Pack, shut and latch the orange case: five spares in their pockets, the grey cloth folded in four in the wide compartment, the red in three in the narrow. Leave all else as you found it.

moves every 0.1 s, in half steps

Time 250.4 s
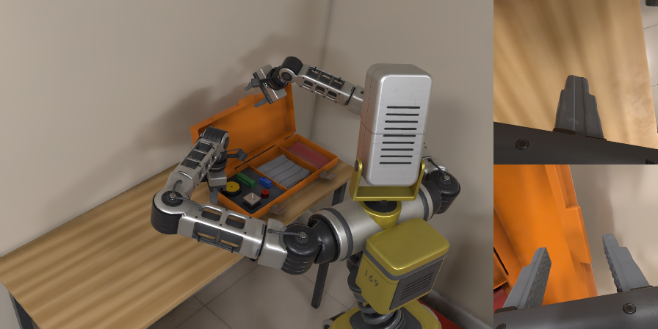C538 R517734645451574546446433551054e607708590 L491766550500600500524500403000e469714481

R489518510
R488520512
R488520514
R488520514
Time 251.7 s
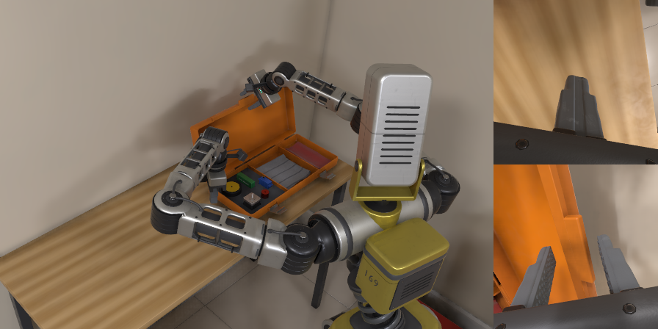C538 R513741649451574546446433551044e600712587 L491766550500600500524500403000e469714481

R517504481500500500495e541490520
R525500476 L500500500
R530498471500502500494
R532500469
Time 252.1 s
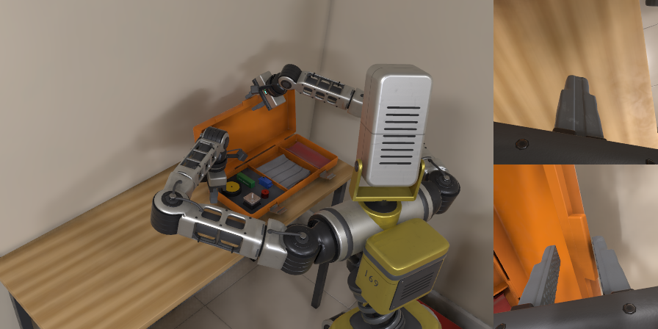C538 R517739645451573547447432551035e610710591 L491766550500600500524500403000e469714481

R533504467498500498494
R535502466
R535502464500500498495
R537502466500500500500
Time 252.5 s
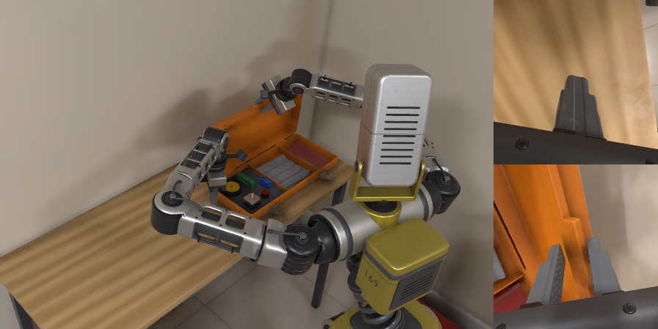C538 R525739637451573548447432550025e621708594 L491766550500600500524500403000e469714481

R537504466500500502500
R537504466503500504500e551492504
R539506464503500504497 Le502494500
R540510460502500502500
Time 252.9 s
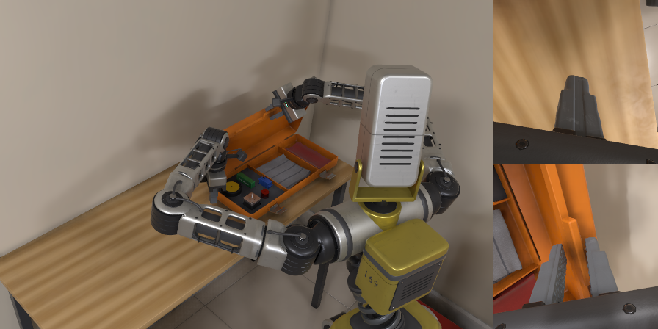C538 R533740629449571549449429549021e632708596 L491767550500600500524500403000e469714481

R541514462505498503508
R537518464505498503500
R534520469503500504521
R530522471503500506500
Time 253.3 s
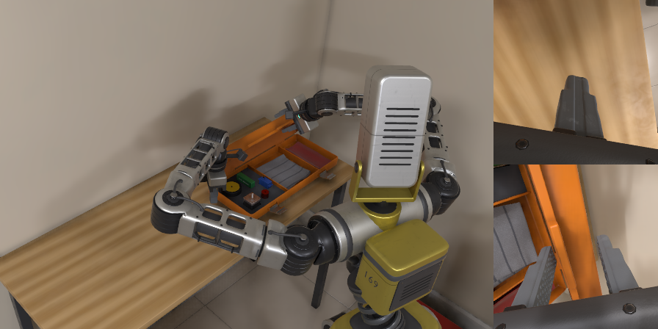C538 R541744622447568551451427547044e642710596 L491766550500600500524500403000e469713481

R528524473505500505515
R526526474505500505500
R525530476505500505513
R525534476505500505500
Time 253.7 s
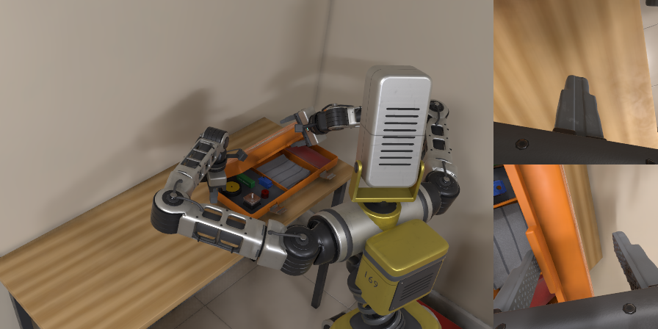C538 R547749616444564553454423544073e650714596 L491766550500600500524500403000e469713481

R525538478505500505500
R523544478505500505500
R523548478505500505500e522524499
R521552481505500505500
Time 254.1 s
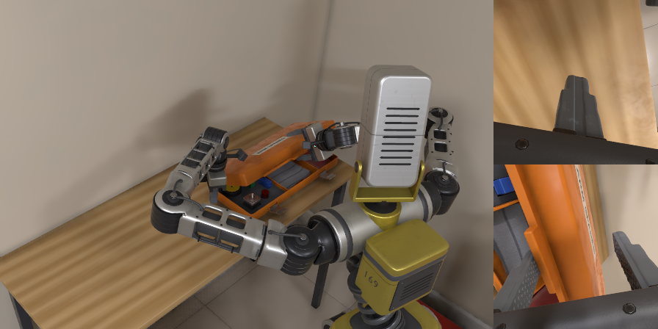C538 R553759611442559556457419541073e655719595 L491766550500600500524500403000e469713481

R518550483505500505500
R516550485505500503500
R512546488505500503500
R511542490
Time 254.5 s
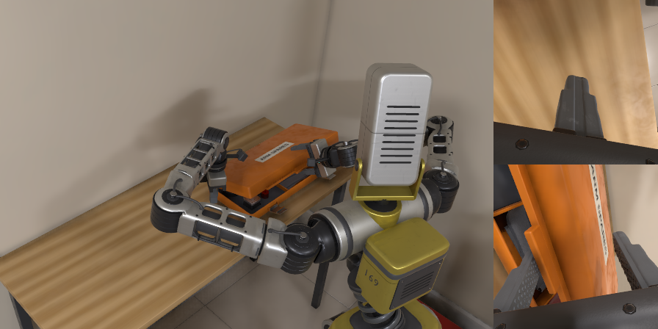C538 R556768608440555558460417538073e658727595 L491766550500600500524500403000e469712481

R509538493502500502500
R505534495502500502500
R504532497
R504526497500500502500
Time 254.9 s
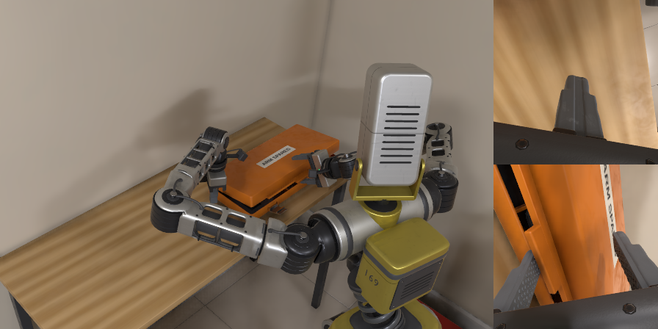C538 R558777606439554558461416537073e658732594 L491766550500600500524500403000e469712481

R504522497502500502500
R502518498
R500516500
R500514500500500502500e498502500
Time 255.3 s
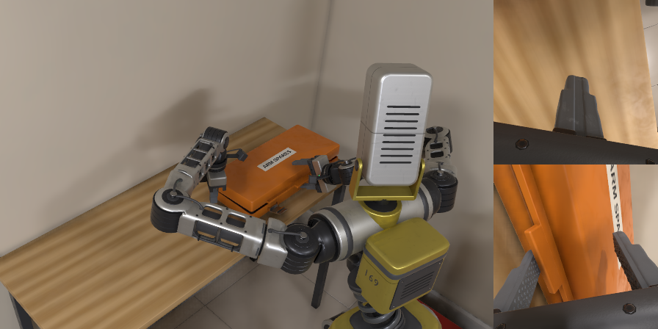C538 R558782606439553559462415536073e658735594 L491766550500600500524500403000e469712481

R500514500
R500512500
R500510500
R500510500
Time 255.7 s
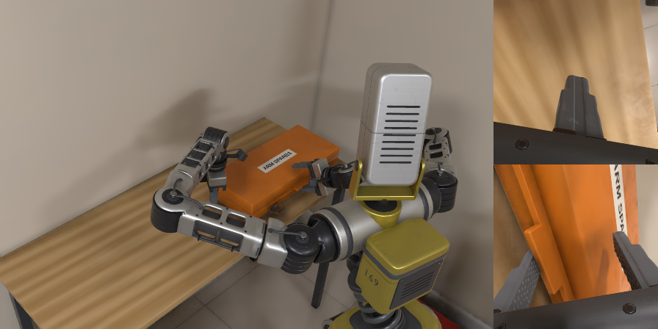C538 R558785606438552559463415536073e658736594 L491766550500600500524500403000e469712481

R500508500
R500510500
R500510500500500500500
hold
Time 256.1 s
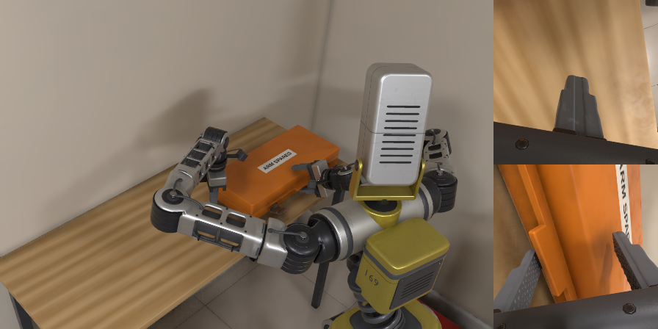C538 R558786606438552559463414536072e658737594 L491766550500600500524500403000e469712481

hold
hold
R503496495 L510500513500502500500
R507494493500500500503 L520500525
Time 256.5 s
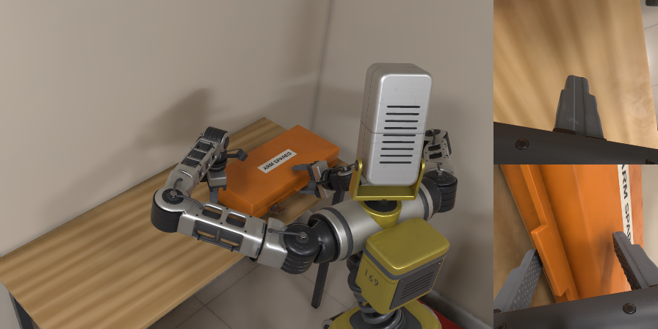C538 R558786605438552559463414536072e658737594 L491766551500600500524500403000e469712482

R511492492 L530502536502504500500
R512490488500500500496 L537502541
R516492485 L541502546502504500500
R518496485500500500484 L544502552502506502500
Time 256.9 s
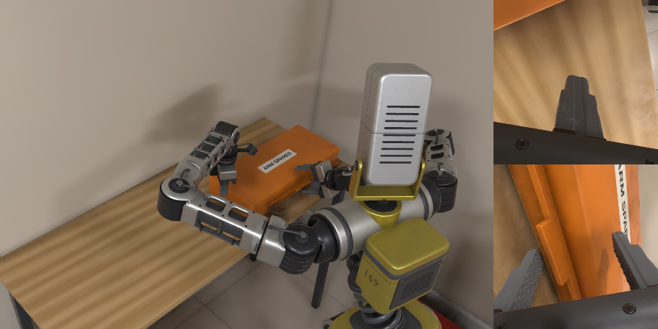C538 R560785603438552559463414536071e661736593 L498767559500600501522501402000e472712492

R517502479 L547504558504508501500
R516506473500500500483 L550504561504508499500
R515510467500500498500 L552506563504506499500
R515512463498500498484 L554506565504506501500
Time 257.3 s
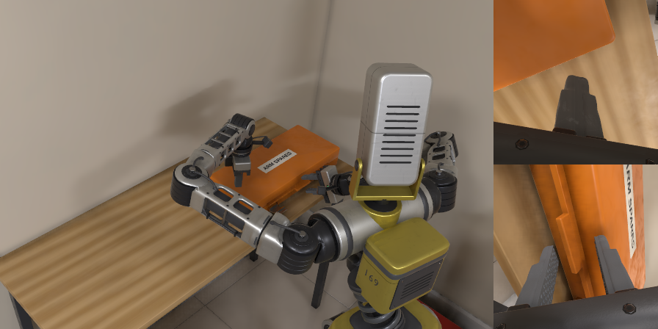C538 R565786597438552559462415536038e663738592 L510768573500600503516503401000e479713506

R510514462498500498500 L552506563504508501500e543498558
R505516463497500496492e482512505 L549504559504508499500
R494518458 L545504556504508499500
R481518456498500498494 L543506554504506501500
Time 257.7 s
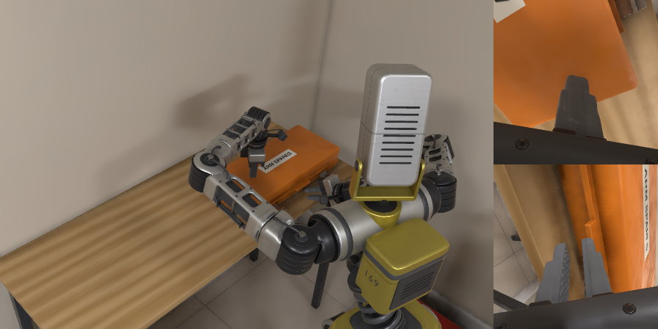C538 R565789589439554558461416537014e659741593 L521769586500600506510506401000e489713518

R472520448497500496500 L542508552504508501500
R465518445497500496494e422534508 L542510550504508501500
R464516447 L540514551506508501500
R465514457 L540514551506508499500
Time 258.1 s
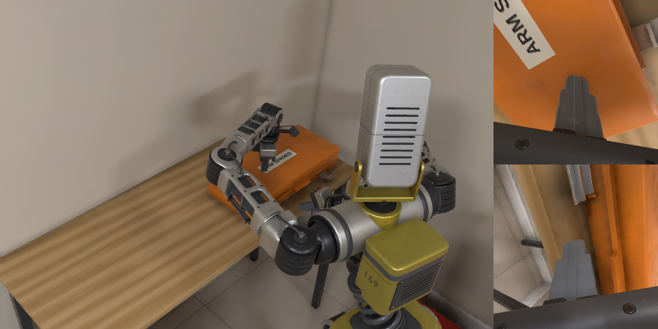C538 R559793577440556557459417539000e644749594 L530771597499600509504509400000e499716527

R471512468 L538516549504508499500e549508531
R477510479 L535518543504508501500
R480510485 L530518536504506501500
R478510487 L524518527502504500500
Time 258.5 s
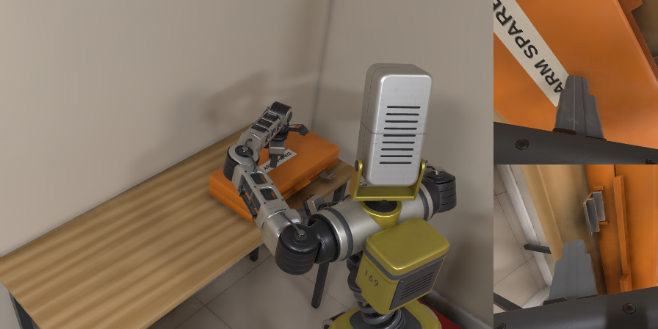C538 R553795572441556557459417539000e635753592 L538775607500599511499511401000e510718534

R478508489 L517518520502502500500
R483506492 L512518514
R489506496 L507516509
R491504497 L505512507
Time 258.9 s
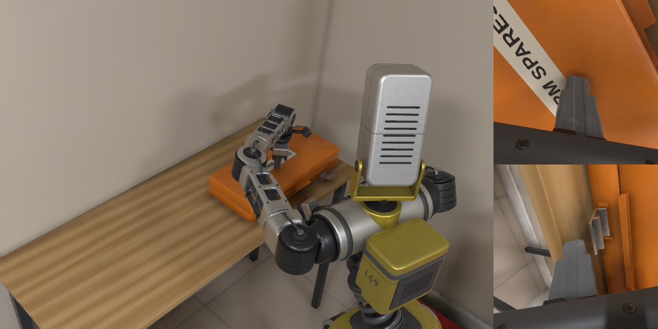C538 R549797570441556557459417539000e631755591 L541779610500599512498512401000e514721536

L505506503
hold
hold
L498504500
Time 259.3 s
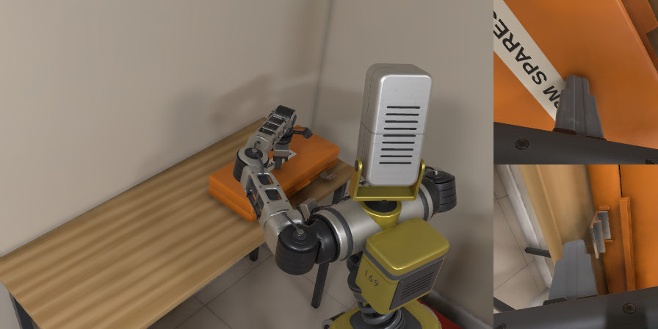C538 R549797570440556557459417539000e630756591 L541780610500599512498512401000e515721537

L498510500
L500514500
L500514500
L500518500
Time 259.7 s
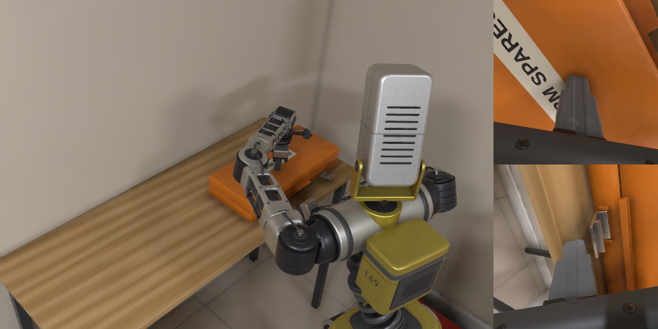C538 R549797570440556557459417539000e630755591 L541780611500599513498513401000e515722537

R500502502498500498500 L500520500
hold
R498500502500500500500 L500522500
hold
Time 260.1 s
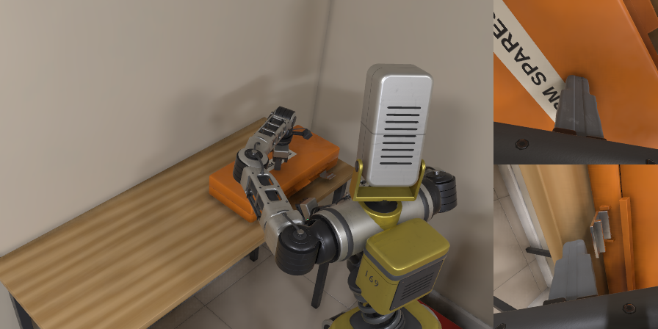C538 R549797570441557557459418539000e630755591 L541780611500599513498513401000e515722537

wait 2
R498502502
R495502507
R491502509
R491502509
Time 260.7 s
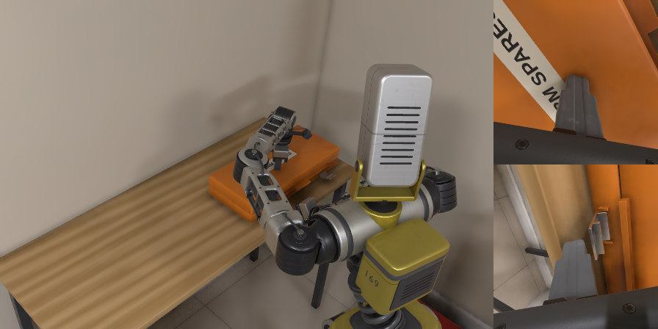C538 R548797571441557557459418539000e630755591 L541780611500599513498513401000e515722537

R491502509
R491500509
R491498509
R491498509
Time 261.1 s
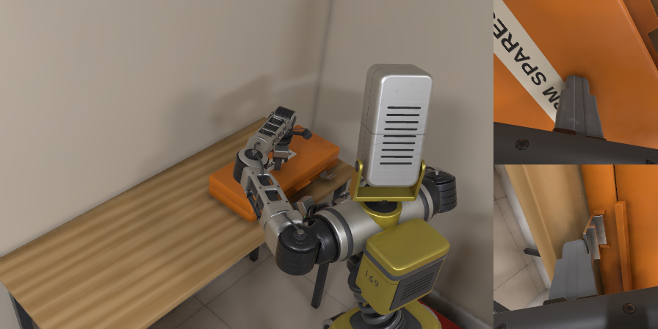C538 R546797573441557557459418539000e630755591 L541780611500599513498513401000e515722537

R493496509
R495492507
R497490505
R497490505e495488505
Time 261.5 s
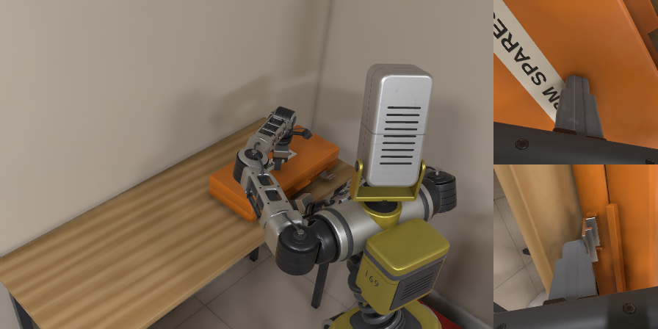C538 R545796573441557557459418539000e629754592 L541780611500599513498513401000e515722537

R497490505
R497490505
R497490505
R495490505
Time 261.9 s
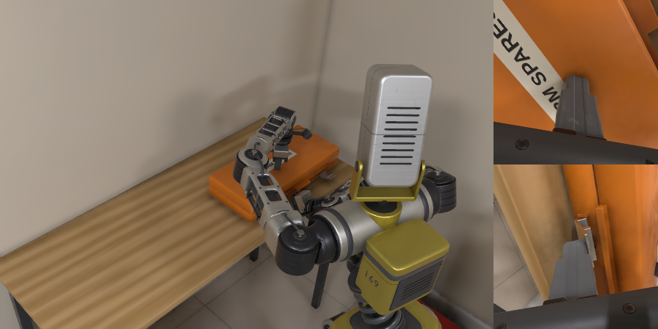C538 R544793574441557557459418539000e629752592 L541780611500599513498513401000e515722537

R495492505
R495492505
R495492505
R495492505
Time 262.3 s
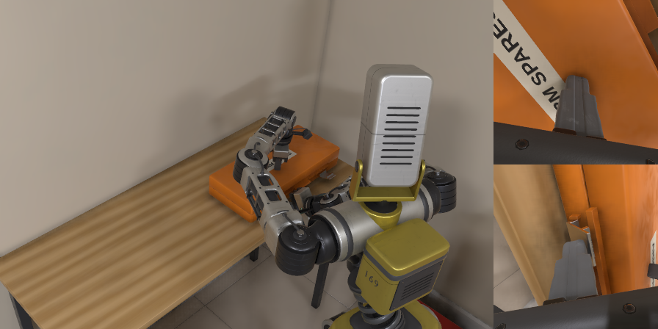C538 R544791575441557557459418539000e628750593 L541780611500599513498513401000e515722537

R495492507
R493492509
R493494509
R493496507
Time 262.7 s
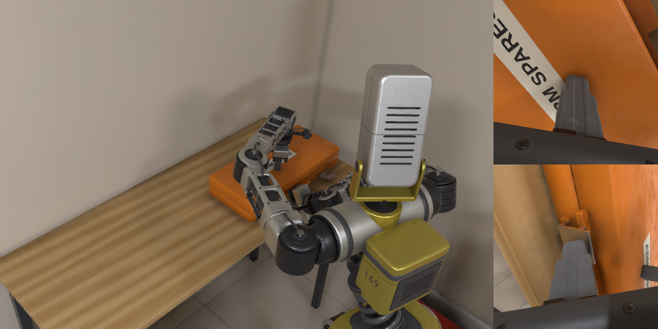C538 R542789576441557557459418539000e628749593 L541780611500599513498513401000e515722537

R491496507
R491494507
R493496507
R495500507
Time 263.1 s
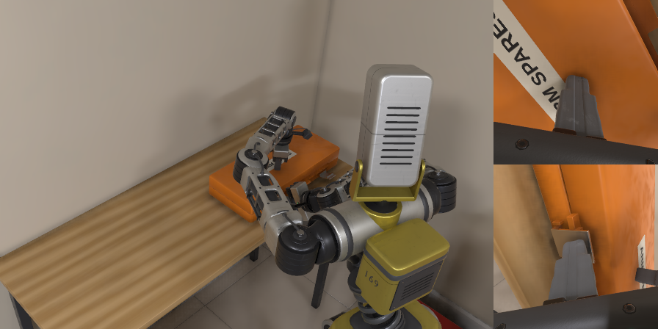C538 R541788577441557557459418539000e627748593 L541780611500599513498513401000e515722537

R495502507
R495502507
R493502509
L500524500
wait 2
R499500504
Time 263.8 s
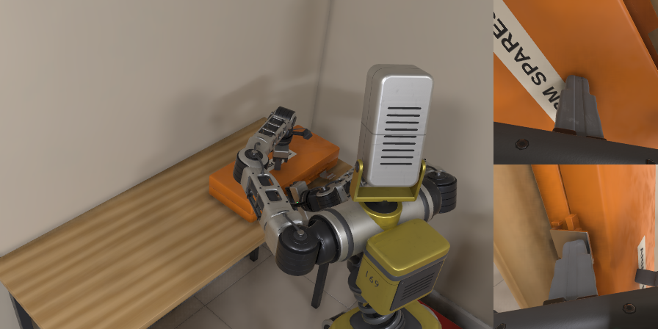C538 R540788577441557557458418539000e627748593 L541780611500599513498513401000e515722537

R506500499
R518500495
R525502490
R525502492
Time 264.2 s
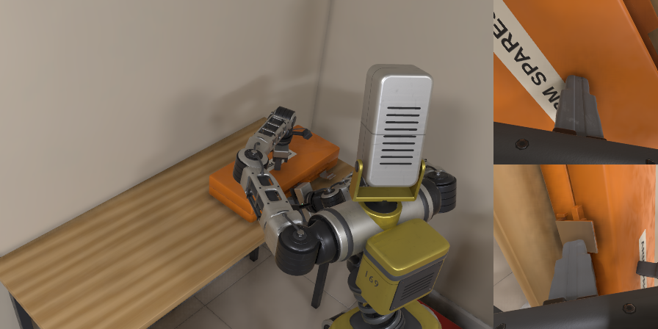C538 R544787576440557557459418539000e629749593 L541780611500599513498513401000e515722537

R526502496
R531504505
R537504517e541488506
R545506530
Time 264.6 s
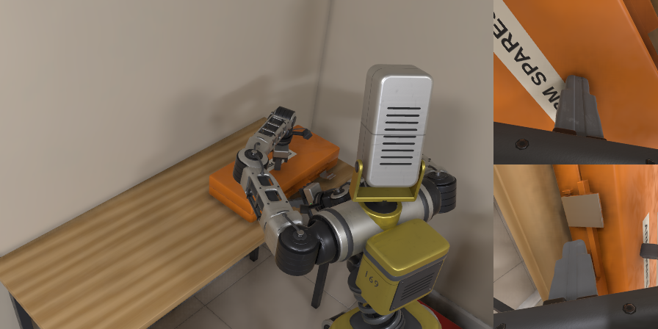C538 R552788577440557557459418539000e636748594 L541780611500599513498513401000e515722537

R552506539
R560508548
R563510553 L500522500
R563510553e596468481
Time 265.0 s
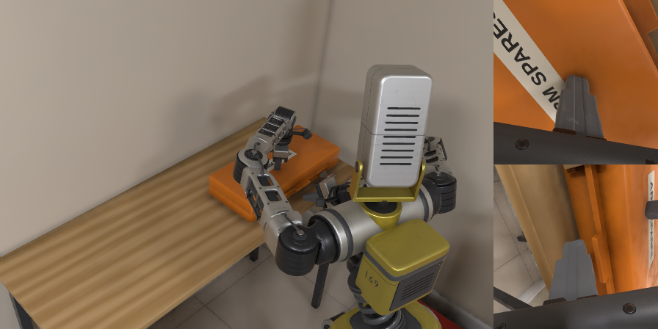C538 R565789588441557557459418539000e655743593 L541780611500599513498513401000e515722537

R558510552
R557512554
R559514556
R559514556
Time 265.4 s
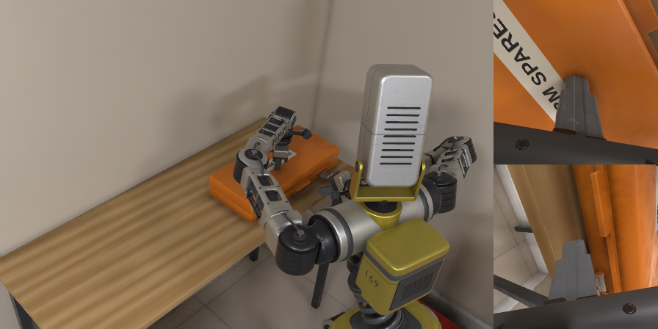C538 R578791599441557557459418539000e674737586 L541780611500599513498513401000e515722537

R557514556
R550514551
R543514542
R531512534
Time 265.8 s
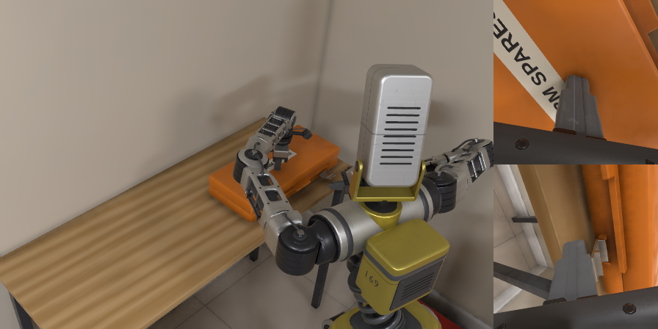C538 R588794608441557557459418539000e686733579 L541780611500599513498513401000e515722537

R523510531
R519510530
R516510528
R511508523
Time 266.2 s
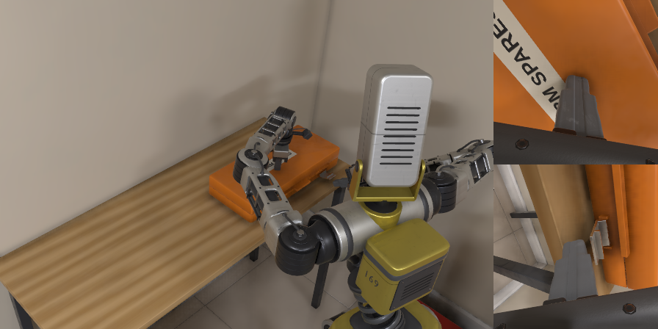C538 R592796614440557557459418539000e689732576 L541780611500599513498513401000e515722537

R509508521
R507506517
R504506512
hold
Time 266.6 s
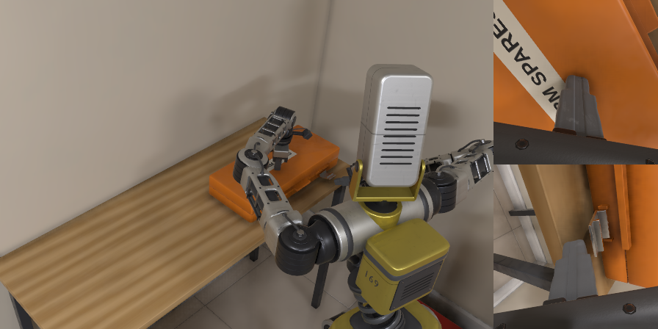C538 R594797617441557557459418539000e689732576 L541780611500599513498513401000e515722537

R498502502
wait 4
R499504504
hold
hold
hold
R499502504
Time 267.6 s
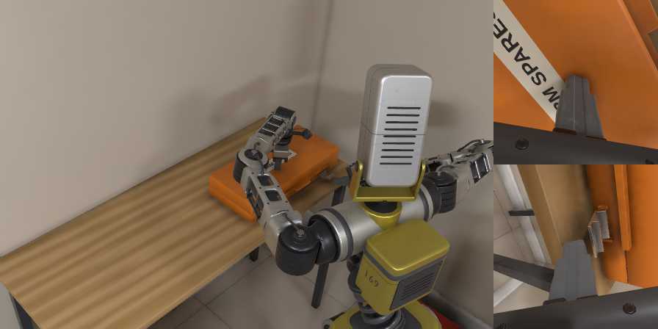C538 R593797617441557557459418539000e689732576 L541780611500599513498513401000e515722537

R495504507
R491504509
R489502510
R489502510
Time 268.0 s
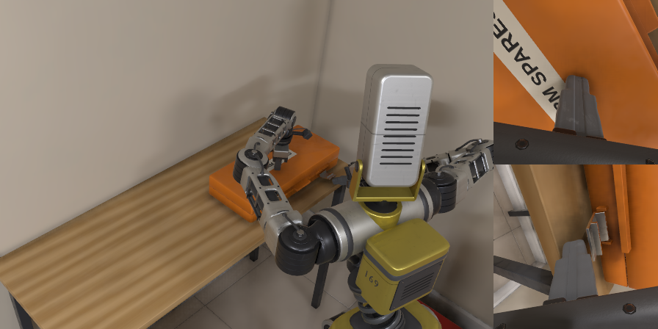C538 R592797619441557557459418539000e688733577 L541780611500599513498513401000e515722537

R491502509
R491502509
R491500509
R493496509
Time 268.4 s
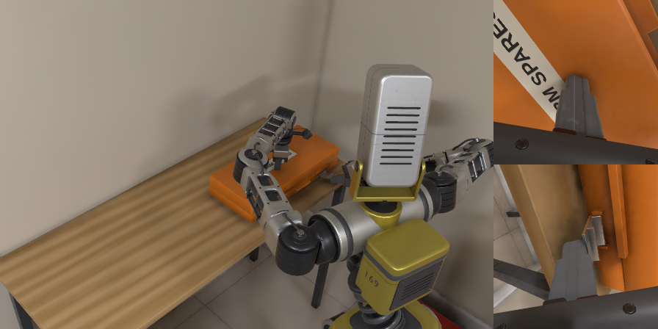C538 R590797621441557557459418539000e686733579 L541780611500599513498513401000e515722537

R495492507
R497492505
R496492503
R496492503
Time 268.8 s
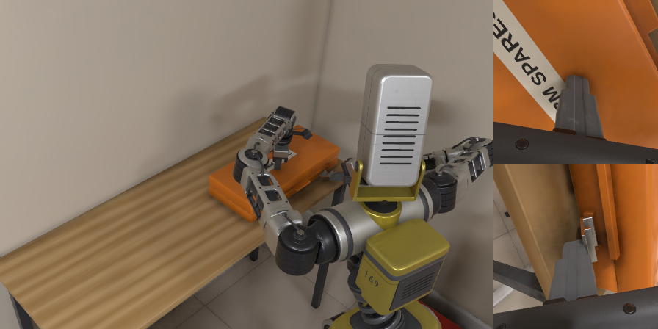C538 R590795621441557557459418539000e686732579 L541780611500599513498513401000e515722537

R497490505
R497490505
R497492505
R495492505e497490505
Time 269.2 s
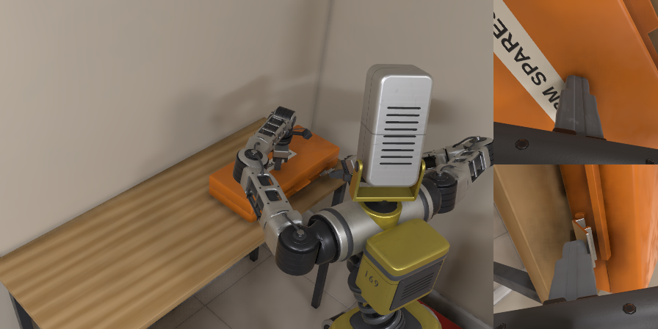C538 R589793622441557557459418539000e686732579 L541780611500599513498513401000e515722537

R495492507
R495492507
R495494507
R495492507
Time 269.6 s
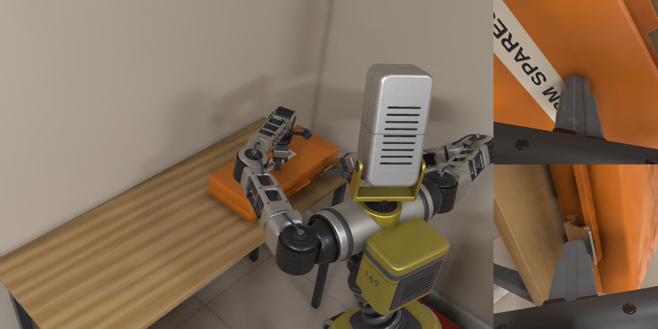C538 R588790623441557557459418539000e685730580 L541780611500599513498513401000e515722537

R495494507
R493494507
R493494507
R493494507
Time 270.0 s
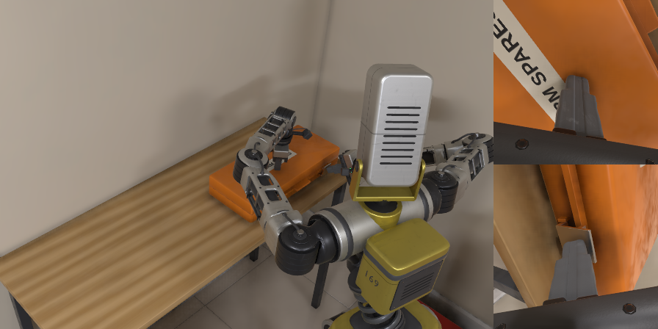C538 R587789624441557557459418539000e685730580 L541780611500599513498513401000e515722537

R493496507
R493498507
R493500507
R493500507
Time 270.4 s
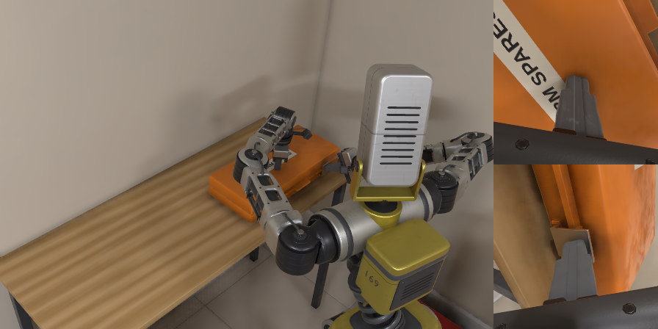C538 R586788625441557557459418539000e684729581 L541780611500599513498513401000e515722537

R493500509
R491500509 L500524500
R492500511
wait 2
R497500507 L500518500
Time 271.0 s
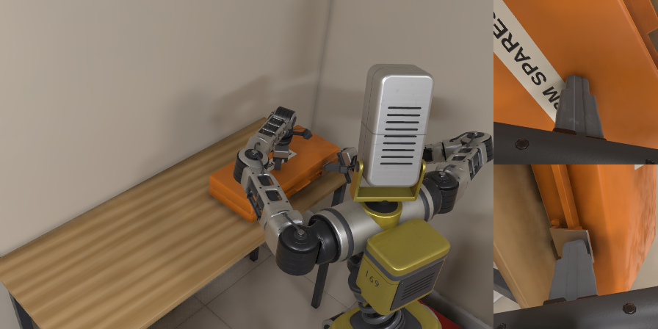C538 R586788625441557557458418540000e683729581 L541780611500599513498513401000e515722537

R502498502 L500512500
R507494495 L500502500
R514492488 L500492500
R519494481 L498480500
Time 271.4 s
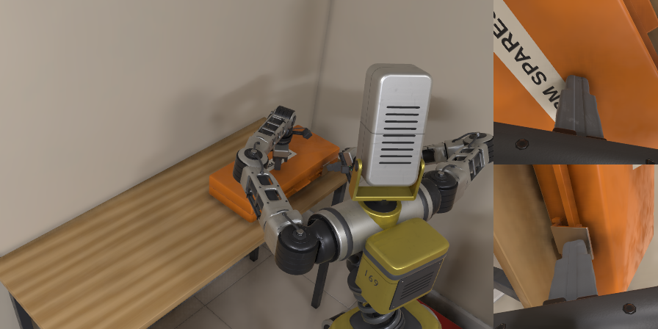C538 R587787623441557557459418539000e686729579 L541780611500599512498512401000e515722537

R521494481500500500520 L500472498500500500520
R524492482 L499470490
R524490484500500500531 L497468478500500500538
R526488486 L493464465
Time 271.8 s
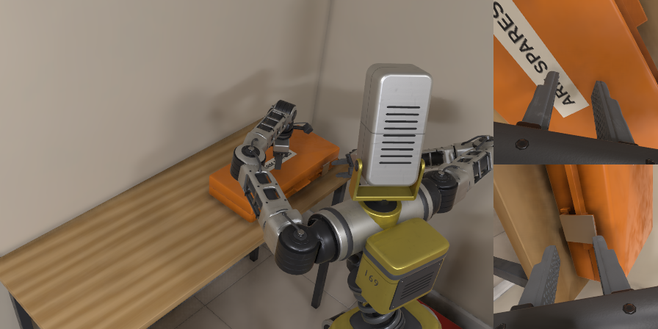C538 R592785620441557557459418539040e691728574 L541773608500599512498512401041e512718535

R528488488500500500520 L491460453500500500519
R528488488 L490464445
R528486488500500500516 L489466441500500500517e448472463
R527486490 L486470433
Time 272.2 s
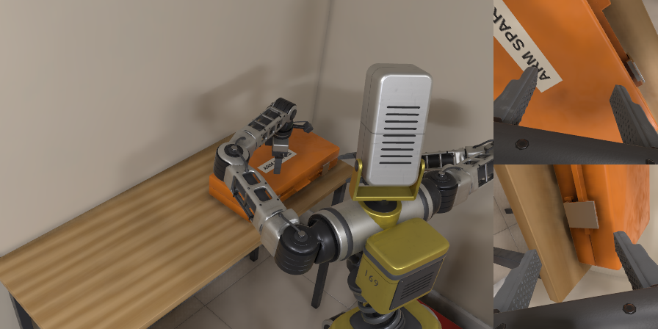C538 R598782617441557557459418539076e697727567 L538765597500599513498513401077e501713528

R525486492500500500517 L483472426498500500517
R523486492 L482476422
R521488495500500500517 L484480421498500498516
R518490497 L486484433
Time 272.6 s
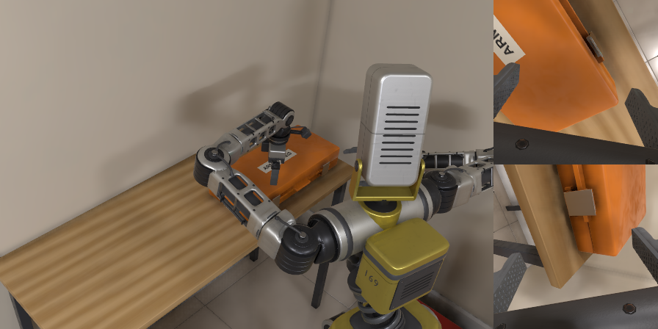C538 R604779615441557557459418539110e701726561 L535760580500599513498513401110e489709518

R514494498 L489488451e475486465
R508498499 L494494473
hold
hold
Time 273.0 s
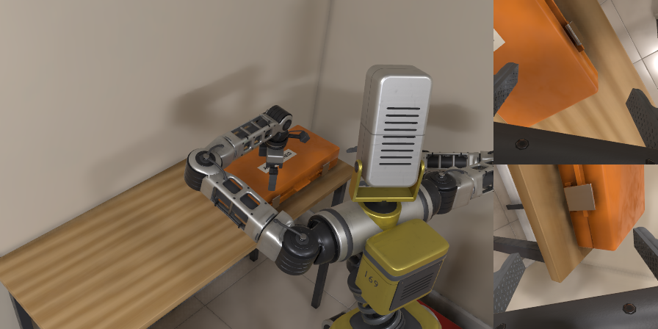C538 R606778615441557557459418539110e703726558 L533758573500599512498512401110e485707513

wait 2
R500500500
hold
R502498498
hold
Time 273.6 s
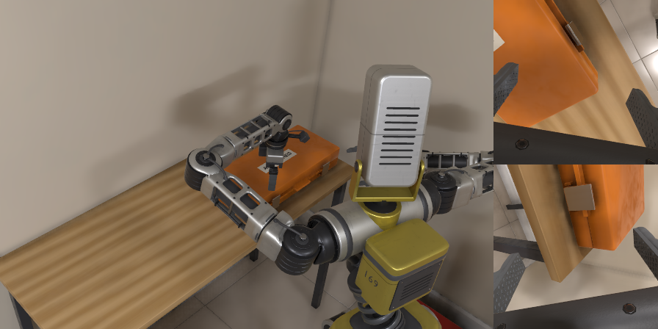C538 R606778615441557557459418539110e703726558 L533758574500599512498512401110e485707513

hold
hold
hold
hold
